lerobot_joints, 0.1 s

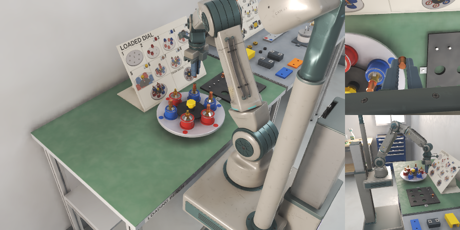R joints 4 26 -33 102 16 57 -44, 482 -245 135, -1 0 -100, 0 -100 0, 12. Torso joints 488. Base. Camera -211 710 885, 50 -58 -64, -76 -65 0
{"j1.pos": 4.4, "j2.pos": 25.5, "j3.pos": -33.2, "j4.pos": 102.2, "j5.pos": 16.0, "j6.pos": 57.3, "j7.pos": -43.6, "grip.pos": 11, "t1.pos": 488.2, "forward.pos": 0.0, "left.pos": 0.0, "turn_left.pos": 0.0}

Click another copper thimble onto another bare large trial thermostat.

{"j1.pos": -4.0, "j2.pos": 19.6, "j3.pos": -33.2, "j4.pos": 106.5, "j5.pos": 12.4, "j6.pos": 58.1, "j7.pos": -34.3, "grip.pos": 0, "t1.pos": 488.2, "forward.pos": 0.0, "left.pos": 0.0, "turn_left.pos": 0.0}
